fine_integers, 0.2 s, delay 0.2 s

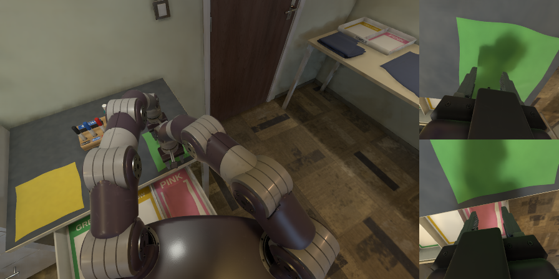R 431 158 858, 0 0 -100, 48 -88 0, 54. L 586 242 859, 1 0 -100, 48 -88 1, 54. Base. Head 0 54. Camera 18 2 1617, 58 0 -82, 0 -100 0
43052,15760,85813,30446,7729,-41,5415,58571,24192,85865,30371,7826,105,5415,0,0,0,-3,9498

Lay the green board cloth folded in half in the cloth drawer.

42941,15775,85863,30437,7734,-17,5415,58466,24203,85932,30364,7828,125,5415,6869,-700,-4,-7,9498
